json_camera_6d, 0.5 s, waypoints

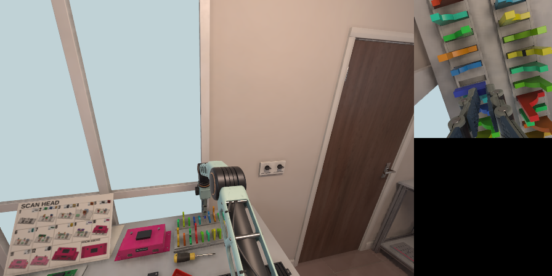R -16 436 825, 0 96 28, 19 27 -94, 13. Base. Camera 757, 0 -96 -28
{"arm": {"position": [-0.016, 0.436, 0.825], "rotation": [0.982, -0.050, 0.182, 0.188, 0.273, -0.943], "gripper": 0.013}, "base": [0.000, 0.000, 0.000]}

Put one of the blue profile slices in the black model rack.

{"arm": {"position": [-0.015, 0.414, 0.814], "rotation": [0.969, -0.067, 0.239, 0.248, 0.267, -0.931], "gripper": 0.008}, "base": [0.000, 0.000, 0.000]}
